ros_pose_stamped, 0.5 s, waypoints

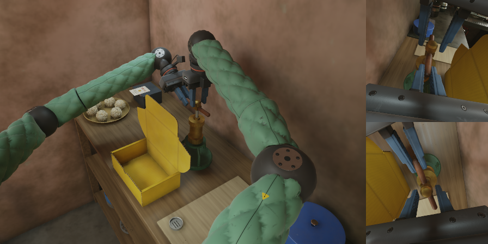R 885 197 273, 0 0 -100, 95 -32 0, 36. L 896 254 243, -17 -85 -50, -98 20 0, 13. Base. Camera 208 -313 804, 61 52 -59, 66 -75 3
right_pose: {position: {x: 0.8849, y: 0.1973, z: 0.2726}, orientation: {x: -0.812, y: -0.583, z: -0.001, w: 0.001}}
right_gripper: {position: 0.0364}
left_pose: {position: {x: 0.8963, y: 0.2542, z: 0.2434}, orientation: {x: 0.550, y: -0.669, z: 0.317, w: 0.387}}
left_gripper: {position: 0.0126}
base: {forward: 0.0000, left: 0.0000, turn_left: 0.000}

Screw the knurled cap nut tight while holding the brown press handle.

right_pose: {position: {x: 0.8844, y: 0.1984, z: 0.2720}, orientation: {x: -0.616, y: -0.788, z: 0.000, w: 0.000}}
left_pose: {position: {x: 0.8965, y: 0.2568, z: 0.2444}, orientation: {x: 0.550, y: -0.669, z: 0.316, w: 0.387}}
left_gripper: {position: 0.0002}
